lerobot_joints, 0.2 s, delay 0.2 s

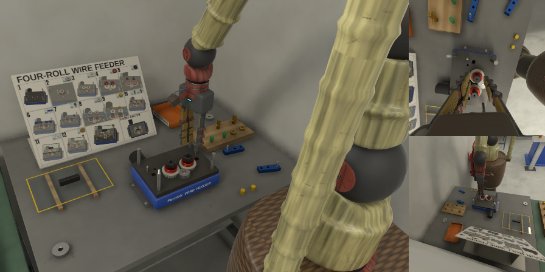R joints -7 7 38 103 0 32 79, 500 63 156, 1 0 -100, -95 -31 -1, 35. Torso joints 281. Base. Camera -198 441 726, 71 -42 -57, -46 -88 8
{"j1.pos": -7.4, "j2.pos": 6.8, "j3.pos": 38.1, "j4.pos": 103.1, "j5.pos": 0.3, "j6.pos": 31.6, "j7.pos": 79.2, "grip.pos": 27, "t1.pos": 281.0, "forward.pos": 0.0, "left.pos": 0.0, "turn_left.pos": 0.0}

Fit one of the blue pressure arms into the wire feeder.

{"j1.pos": 3.1, "j2.pos": 10.3, "j3.pos": 37.1, "j4.pos": 99.1, "j5.pos": 0.4, "j6.pos": 33.2, "j7.pos": 76.5, "grip.pos": 26, "t1.pos": 281.0, "forward.pos": 0.2, "left.pos": -0.1, "turn_left.pos": 0.0}
